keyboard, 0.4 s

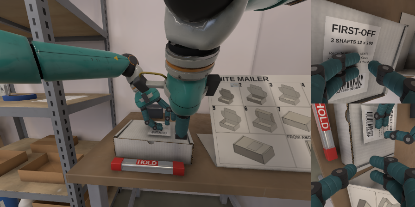R 56 98 236, 9 78 62, 12 -62 77, 17, tips 0 -18 146, 12 17 147, -12 17 147. L 26 153 359, 50 87 1, 87 -50 1, 11, tips 0 15 145, 12 -12 146, -12 -13 146. Base. Head -14 12. Camera 244, 0 21 98, 100 0 0

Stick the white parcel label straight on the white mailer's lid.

R> d1 r1 s1 x1 L> a6 r2 s29 z4 index 0 -1 0 middle 0 0 1
